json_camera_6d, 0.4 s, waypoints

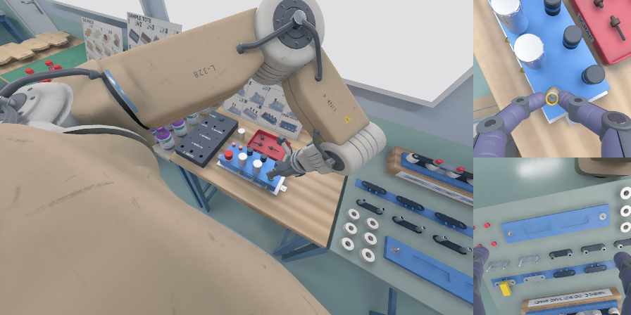R 613 221 213, 0 57 82, -72 -57 40, 126, tips 0 -74 146, 0 74 147. L 130 46 575, -23 23 95, 83 -46 31, 9, tips 0 13 146, 0 -13 147. Base. Head 44 55. Camera 578, 0 -57 -82
{"right": {"position": [0.613, 0.221, 0.213], "rotation": [-0.696, 0.590, -0.410, -0.718, -0.570, 0.398], "gripper": 0.126, "thumb": [0.000, -0.074, 0.146], "index": [0.000, 0.074, 0.147]}, "left": {"position": [0.130, 0.046, 0.575], "rotation": [-0.505, -0.859, 0.084, 0.831, -0.459, 0.314], "gripper": 0.009, "thumb": [0.000, 0.013, 0.146], "index": [0.000, -0.013, 0.147]}, "base": [0.000, 0.000, 0.000], "head": [0.769, 0.961]}

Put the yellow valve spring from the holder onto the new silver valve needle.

{"right": {"position": [0.613, 0.221, 0.213], "rotation": [-0.696, 0.591, -0.409, -0.718, -0.570, 0.399], "gripper": 0.126, "thumb": [0.000, -0.074, 0.146], "index": [0.000, 0.074, 0.147]}, "left": {"position": [0.129, 0.045, 0.577], "rotation": [-0.505, -0.859, 0.083, 0.831, -0.459, 0.314], "gripper": 0.000, "thumb": [0.000, 0.009, 0.145], "index": [0.000, -0.007, 0.145]}, "base": [0.000, 0.000, 0.000], "head": [0.769, 0.961]}
